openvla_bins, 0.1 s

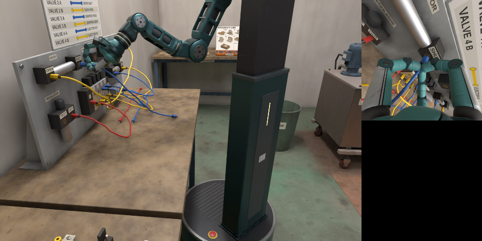R -350 -208 933, -87 40 30, -14 -77 62, 4, tips 0 -12 135, 7 4 133, -9 5 135. Base. Camera 1290, -2 -91 -42

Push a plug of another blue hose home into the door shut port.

128 128 128 128 128 128 6 128 126 129 130 129 130 125 129 130 128 128 128
